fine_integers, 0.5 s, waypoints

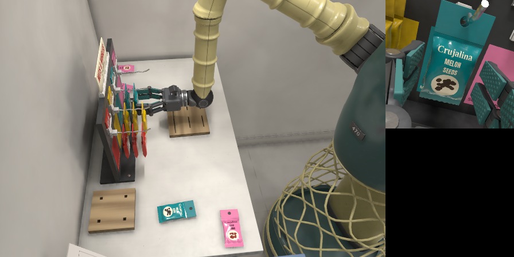R 781 -426 136, 98 -18 -1, -18 -98 0, 70. Base. Camera 836 439 951, -19 -63 -75, -96 28 0
78053,-42605,13603,21383,-1882,21167,6959,0,0,0

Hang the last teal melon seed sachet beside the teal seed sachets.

71657,-36362,12323,23102,-7015,19906,7357,3,0,0
